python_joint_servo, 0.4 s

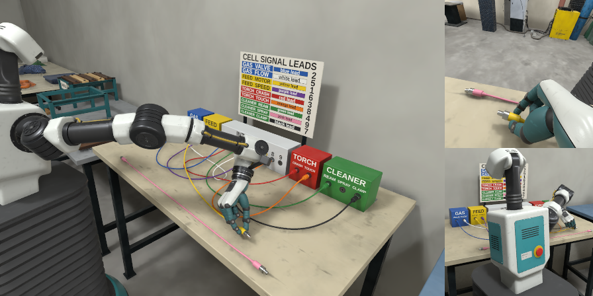R joints -48 119 40 -69 96 -11, 294 -722 33, -16 -48 -87, -95 31 0, 3, tips 16 33 124, 16 58 126, 6 45 63, -10 43 55, -22 42 51. Torso joints 217. Base. Camera -268 -1067 587, 73 54 -42, 60 -80 1
arm.servo_j([-0.842, 2.085, 0.700, -1.209, 1.669, -0.195])
arm.gripper.move(0.003)
arm.move_thumb(0.016, 0.033, 0.124)
arm.move_index(0.016, 0.058, 0.126)
arm.move_middle(0.006, 0.045, 0.063)
arm.move_ring(-0.010, 0.043, 0.055)
arm.move_little(-0.022, 0.042, 0.051)
torso.move(0.217)
base.move(0.000, 0.000, 0.000)

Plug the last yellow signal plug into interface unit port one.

arm.servo_j([-0.500, 2.072, 1.051, -1.528, 1.649, -0.219])
arm.gripper.move(0.000)
arm.move_thumb(0.018, 0.045, 0.121)
arm.move_index(0.018, 0.047, 0.122)
arm.move_ring(-0.010, 0.044, 0.055)
